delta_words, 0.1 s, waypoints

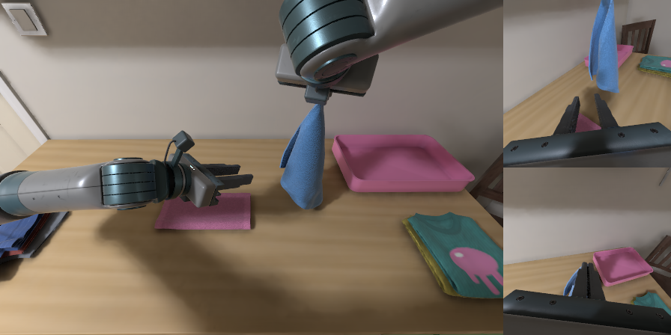R 147 192 439, 31 57 76, 93 0 -37, 3. L -26 379 393, 64 50 59, 68 0 -73, 36. Base. Head 0 42. Camera 1313, 0 67 74, 100 0 0

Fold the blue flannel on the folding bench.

R near 1 tipaway 0 close 2 L right 11 away 7 cw 1 close 2 B500500500 E500497
